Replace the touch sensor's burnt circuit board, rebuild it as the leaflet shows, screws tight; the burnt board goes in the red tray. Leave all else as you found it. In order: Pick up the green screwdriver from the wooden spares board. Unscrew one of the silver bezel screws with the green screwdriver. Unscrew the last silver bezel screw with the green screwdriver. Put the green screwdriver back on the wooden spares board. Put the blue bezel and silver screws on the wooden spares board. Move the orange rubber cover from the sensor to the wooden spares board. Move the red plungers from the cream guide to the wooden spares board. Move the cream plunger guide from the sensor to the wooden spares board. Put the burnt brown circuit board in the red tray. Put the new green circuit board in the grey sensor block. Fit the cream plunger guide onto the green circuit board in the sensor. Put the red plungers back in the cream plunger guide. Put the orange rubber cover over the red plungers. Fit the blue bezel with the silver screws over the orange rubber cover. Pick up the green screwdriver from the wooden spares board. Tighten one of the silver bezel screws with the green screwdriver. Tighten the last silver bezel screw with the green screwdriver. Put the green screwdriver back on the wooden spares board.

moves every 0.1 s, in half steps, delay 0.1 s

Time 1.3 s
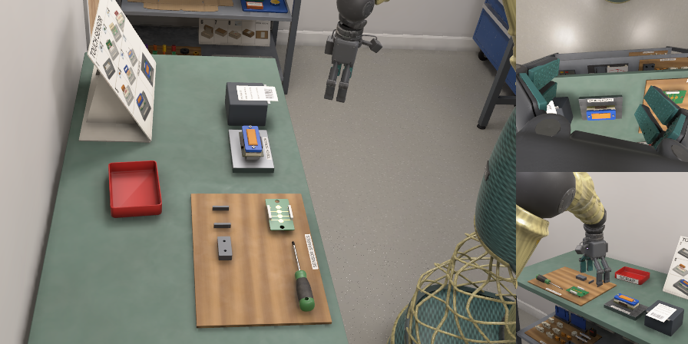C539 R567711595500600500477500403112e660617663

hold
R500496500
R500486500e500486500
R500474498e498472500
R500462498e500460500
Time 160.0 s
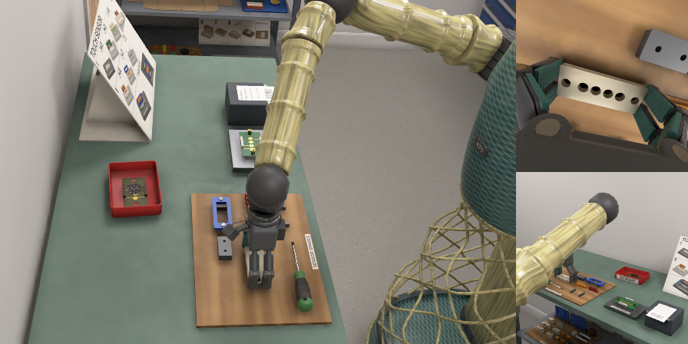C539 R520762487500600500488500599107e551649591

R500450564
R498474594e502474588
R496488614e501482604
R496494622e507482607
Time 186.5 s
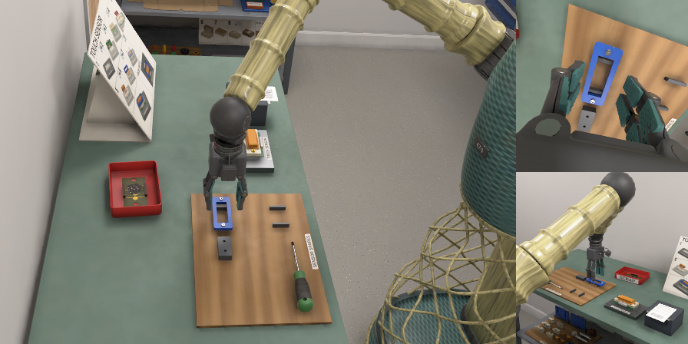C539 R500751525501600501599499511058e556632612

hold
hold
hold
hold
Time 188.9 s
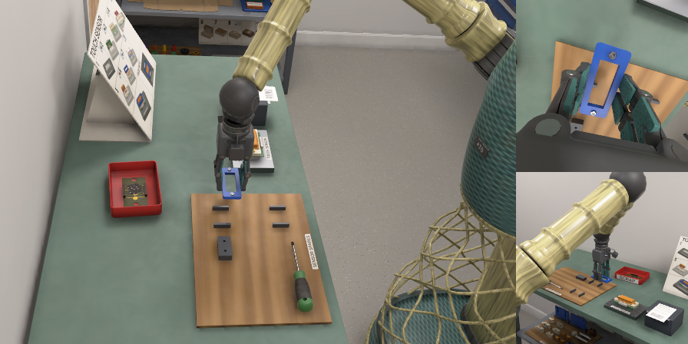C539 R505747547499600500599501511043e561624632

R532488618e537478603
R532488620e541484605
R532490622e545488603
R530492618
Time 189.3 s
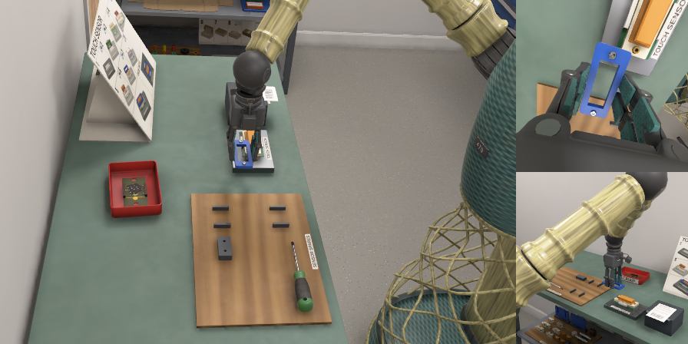C539 R511744573499600500599501511043e570619655

R527498604
R522506584
R515512551
R504514524
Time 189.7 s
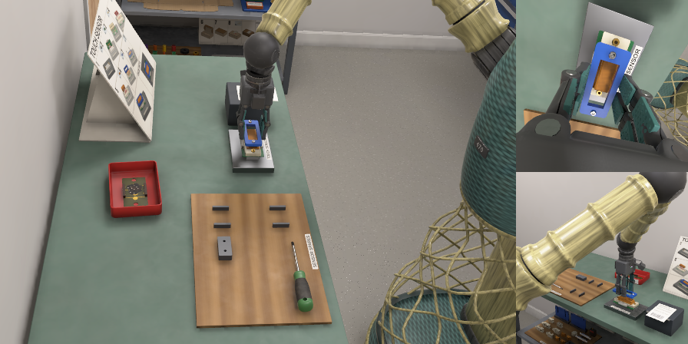C539 R516745592499600500599501511043e578619669

R501512508
hold
hold
R500500500
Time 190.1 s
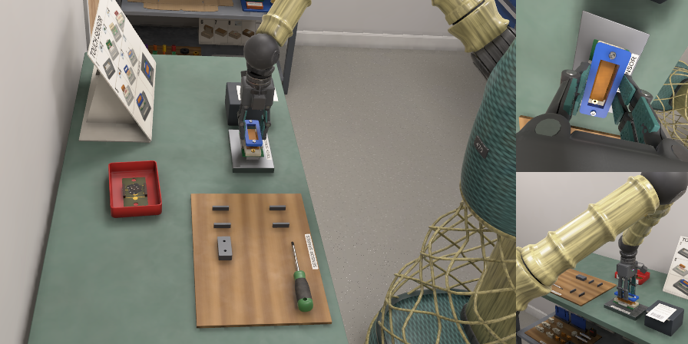C539 R516746593500600500599500511043e578619669

hold
hold
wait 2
R500500500
R500506500e497510508
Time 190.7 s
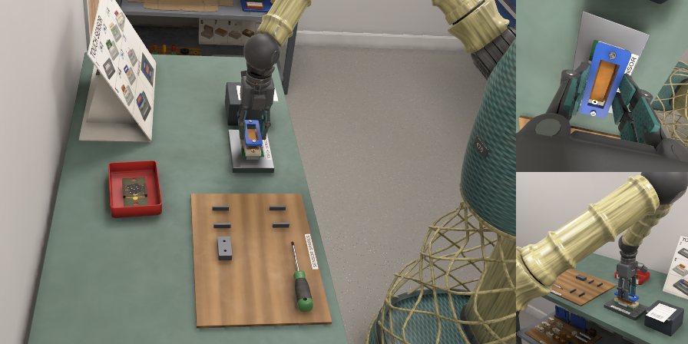C539 R516747593500600500599500511043e578619669

R502512500e496512506
R502514500e494508500
R500514500e494506498
R500514500e494506498
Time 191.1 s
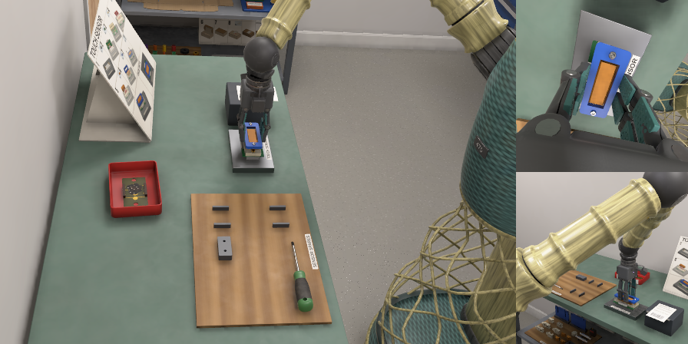C539 R516749593500600500599500511043e577621670

R500512500e494506498
R500506500e496502498
hold
hold
hold
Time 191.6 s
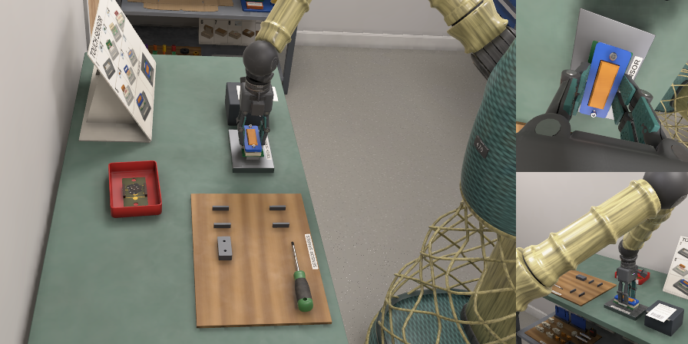C539 R516751593500600500599500511043e576622669

R500500500500500500515
hold
hold
hold
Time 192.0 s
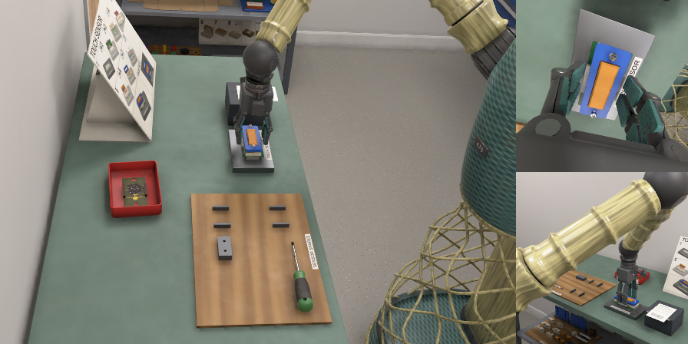C539 R516751593500600500599500511058e576622670

R502492498
R502480498
R500468494504500498500
R501460486510504495500
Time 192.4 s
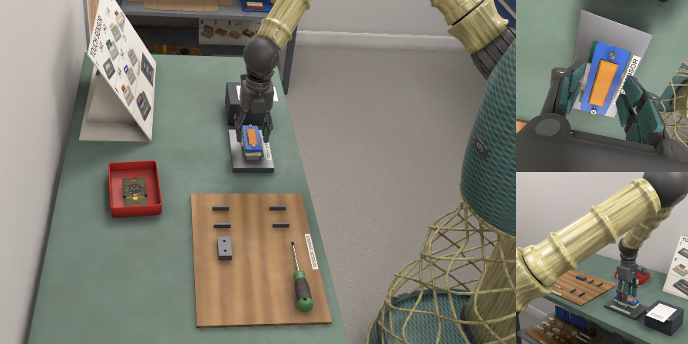C539 R516748593500600501599500511058e577620669

R502460474519508493503
R504466464529512490503
R505476456537514489500
R505488450541516487500e464482357
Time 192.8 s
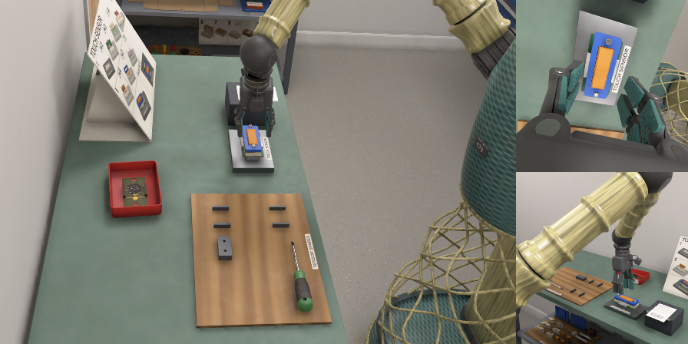C539 R517740586508598521600492502061e574612649

R506492448543516489500e466496355
R505494450543516491500
R505492450543516491500
R506490448545514491500
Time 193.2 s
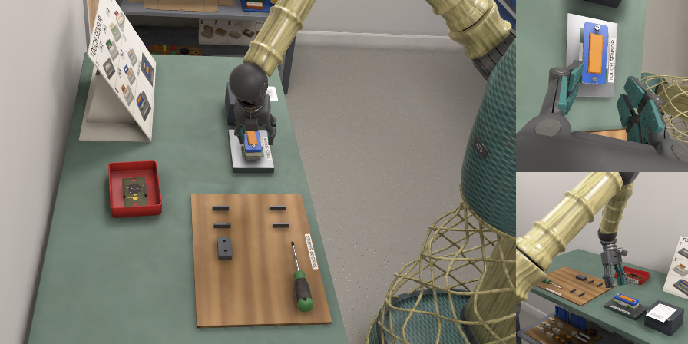C539 R518739575519585548598486486061e568612618

R506492448547514493500
R506492448546514495500
R505492450546512495500e489548373
R505492450548510495500e492558379
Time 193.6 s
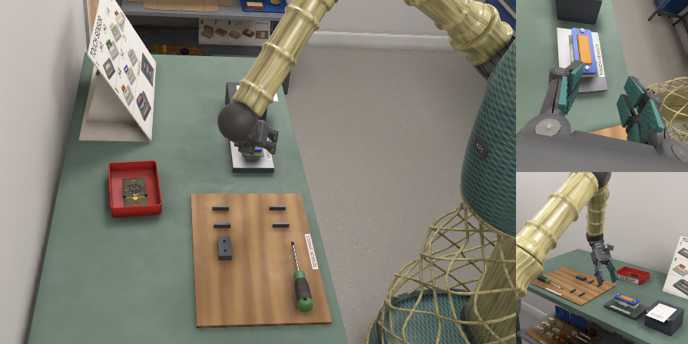C539 R519737565527566570596489473061e566617594

R505492452544508497500
R505494456540506497500
R504494468530504498500
R501496480520504499500
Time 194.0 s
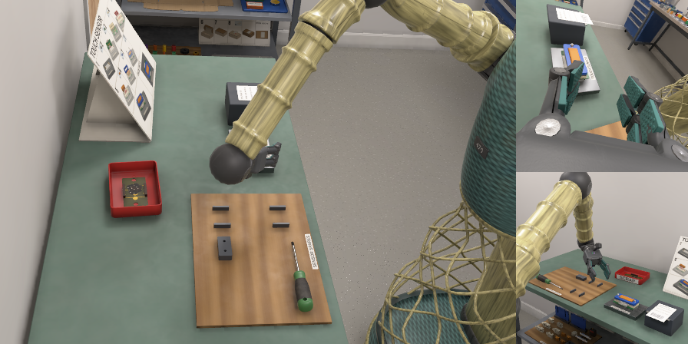C539 R521735554533540586594498465061e566631567

R501496490512502501500
hold
hold
hold
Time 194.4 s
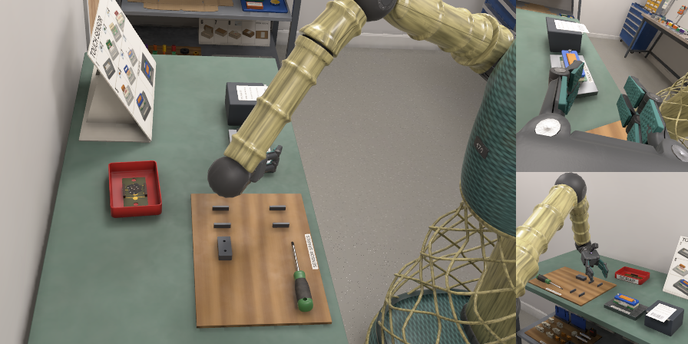C539 R521735553534535587593500464061e566633564

hold
hold
R500500502
hold
hold
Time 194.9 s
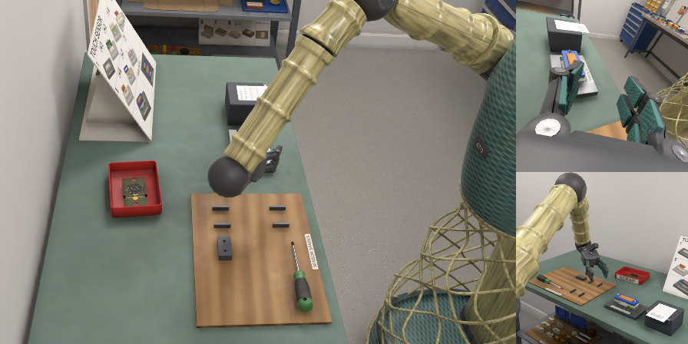C539 R521735553534535587593500464061e566633564

R500500500
hold
B500500501
B500500508
B500500521
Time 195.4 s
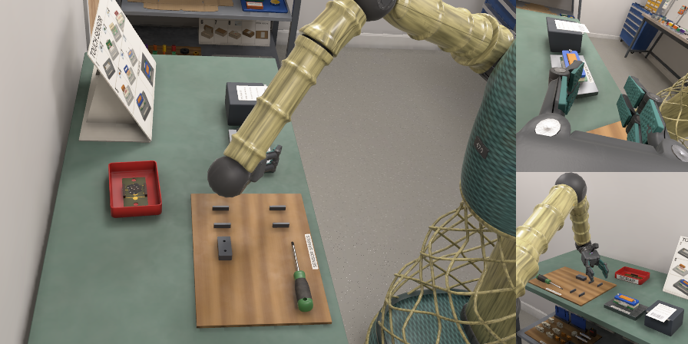C539 R521735553534535587593500464061e566633564

R500500496 B500500536
R500500494 B500500549
R500500494 B500500559
B500500566
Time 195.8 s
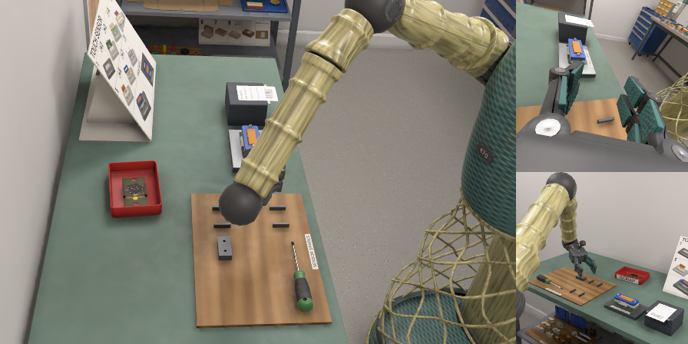C539 R524735526520535591598500478061e567634544

R502498498 B500500570
B500500571
B500500567
B500500560
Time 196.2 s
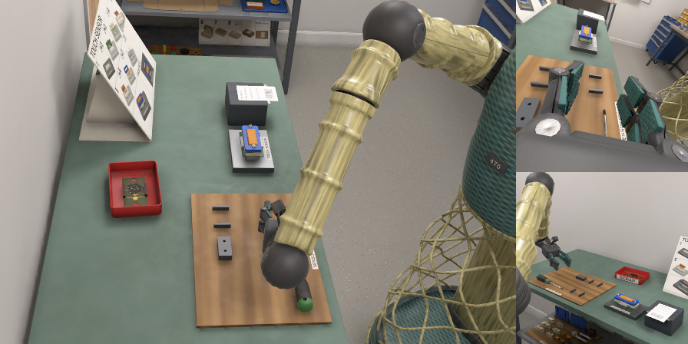C539 R536735490501535594600500499061e574634516

B500500551
R500500502 B500500538
R500500504 B500500524
R498500504
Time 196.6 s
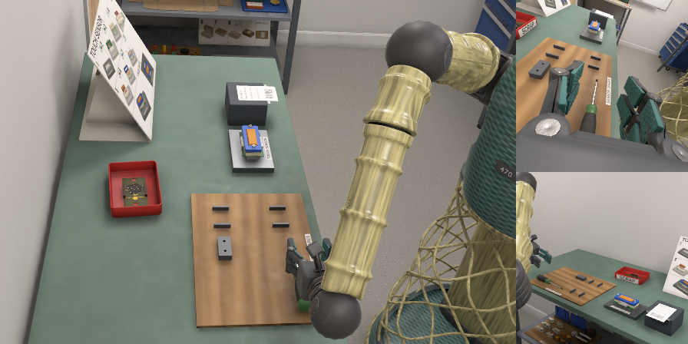C539 R546735471489535593599500511061e581634502

R498500506
R498500504
hold
hold
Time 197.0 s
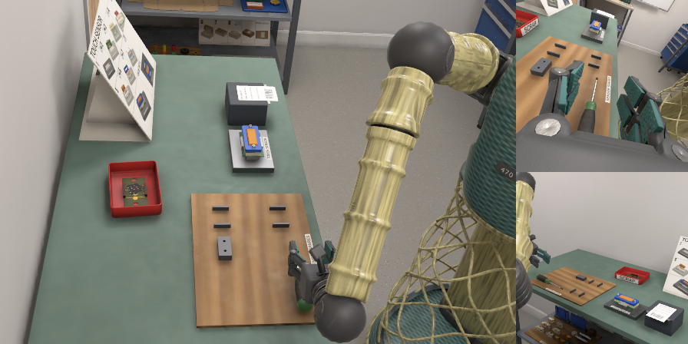C539 R546735471489535593599500511061e581634502

hold
R500502500
R500512500
R502526500
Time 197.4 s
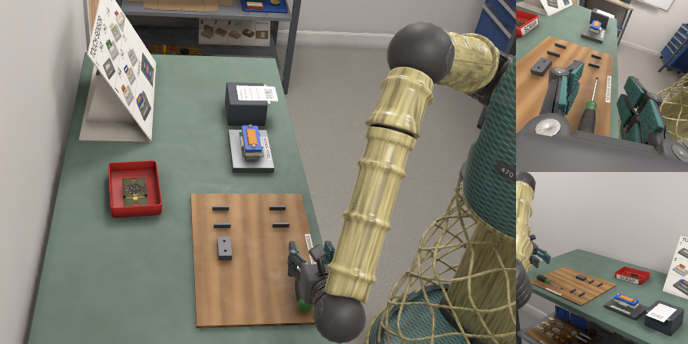C539 R545736471489535593599500511061e581634501

R500548500500502500500
R500566500
R498572500500502500500
R498564500e485552485
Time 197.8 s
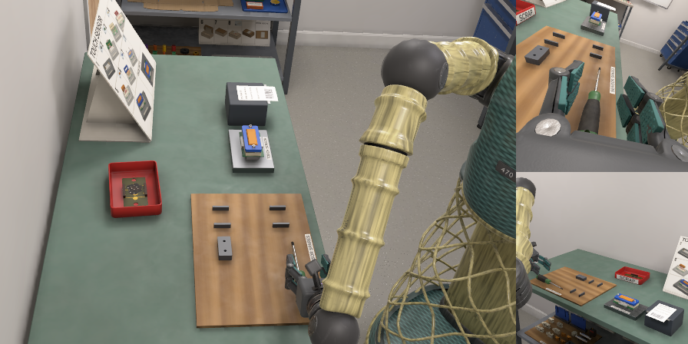C539 R545747471491535593599500510061e579641499

R502550500500500500500e487540491
R502534500
R500522500
R500512500
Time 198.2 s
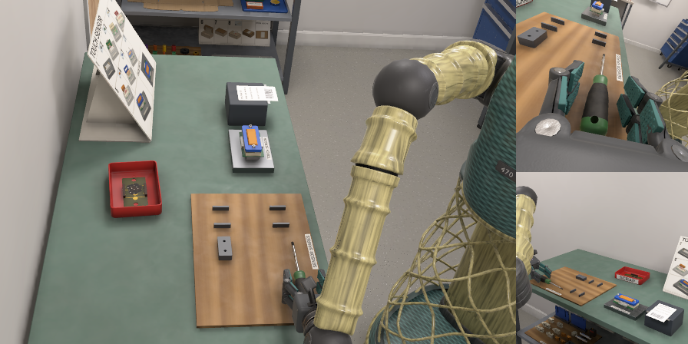C539 R545758471491535593600500509061e577650496

hold
R500502500500500500460
R500500500500500500460
R500500500500500500460
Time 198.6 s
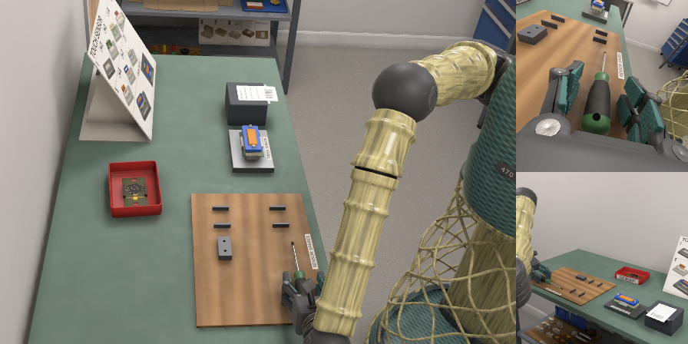C539 R545758471491535593600500510047e577651496

R500500500500500500473
hold
hold
R502498500
R502486500
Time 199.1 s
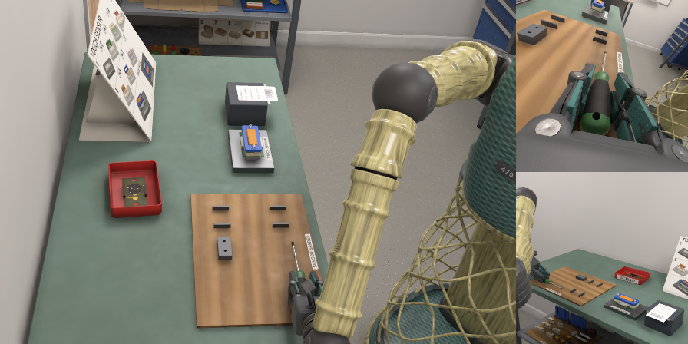C539 R545758471491535593600500510031e577651496

R500472500
R500450500498498494500
R500430500495496484500
R502422498490488467500e483434549
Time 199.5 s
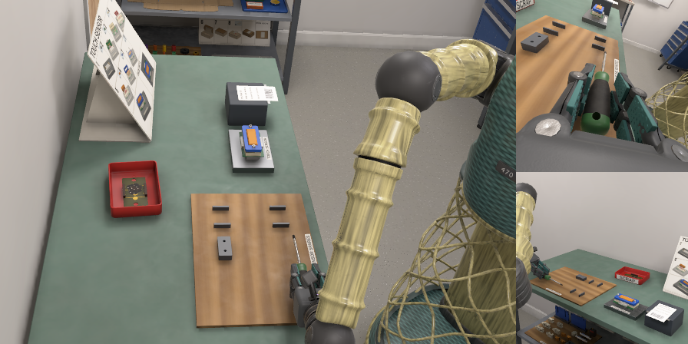C539 R545748471491537592599495512031e577642499

R500422498485482451500e465436568
R500428502480472434500e452440583
R494434506475466422500
R491436507473460420500
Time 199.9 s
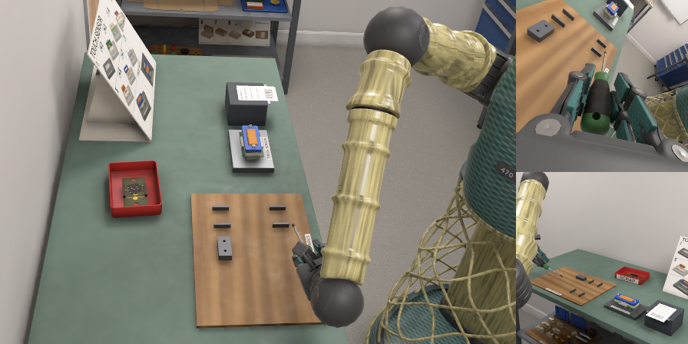C539 R545732471494553584582454535031e568629517

R491436511471454422500
R489436519469450428500e461452602
R484440525469448432500e463460604
R480442527468444434500
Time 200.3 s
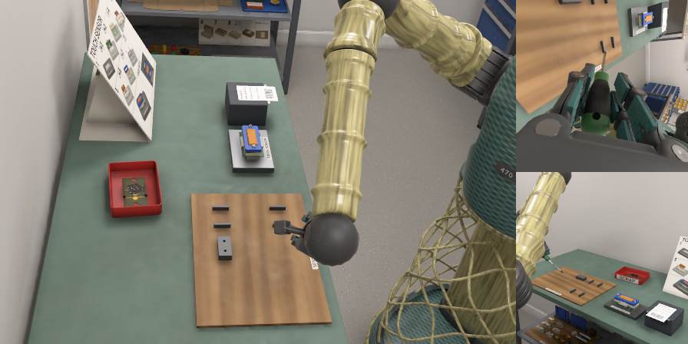C539 R543720474499570571535433566031e559622534

R476446532466440438500
R471452536466436442500
R471454538464432445500e445522629
R469458540461428451500e447532629
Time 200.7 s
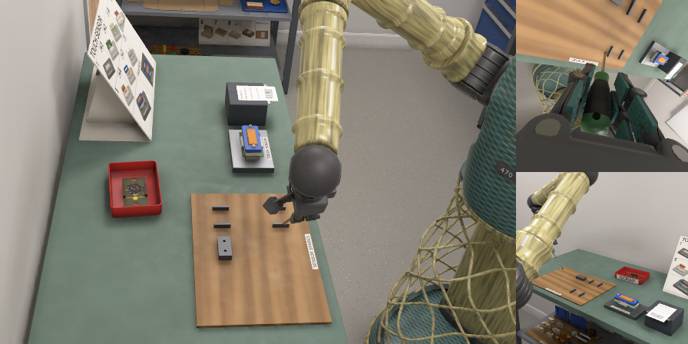C539 R537709481506585553470451582031e548619560

R463466542461428455500e456538621
R466476534466434464500e465540602
R470482528470442472500e472540582
R481488519479458483500
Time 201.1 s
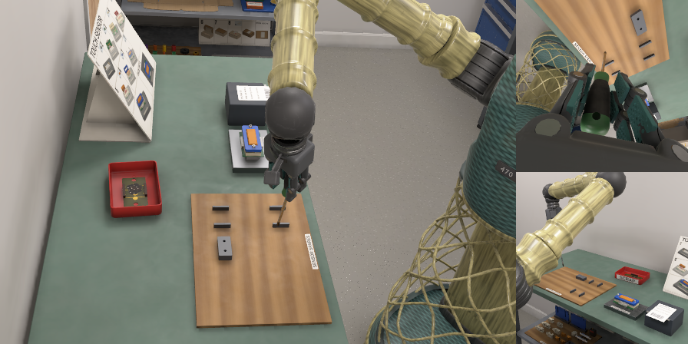C539 R529702489512594532421489561031e538627586

R489492511487474489500
R496496504494488496500
R500500500
R502500500500500500500
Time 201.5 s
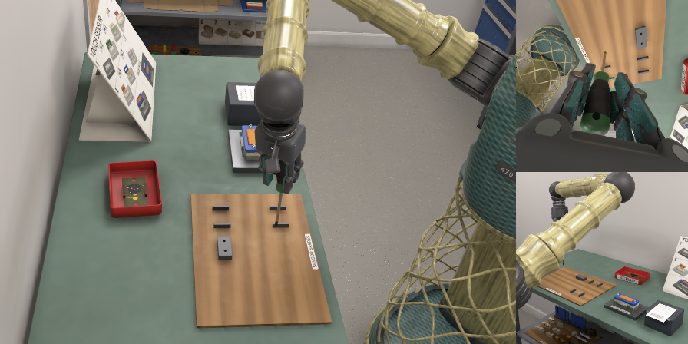C539 R527701491514596526412500547031e535631595

hold
hold
hold
R502498496
